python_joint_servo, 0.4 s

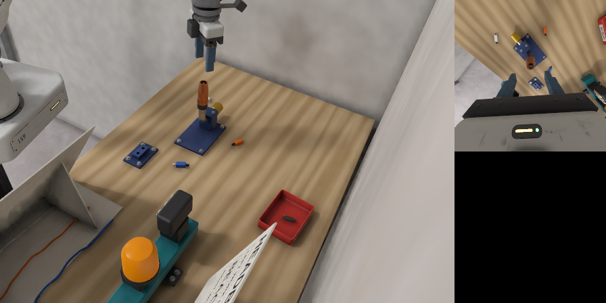R joints -22 28 84 0 67 160, 598 214 272, 0 0 -100, 66 -75 0, 60. Torso joints 498. Base. Camera 873 -671 852, -15 70 -70, 96 28 8
arm.servo_j([-0.378, 0.492, 1.474, 0.000, 1.173, 2.796])
arm.gripper.move(0.060)
torso.move(0.498)
base.move(0.000, 0.000, 0.000)

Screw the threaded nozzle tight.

arm.servo_j([-0.378, 0.479, 1.437, 0.000, 1.225, 2.796])
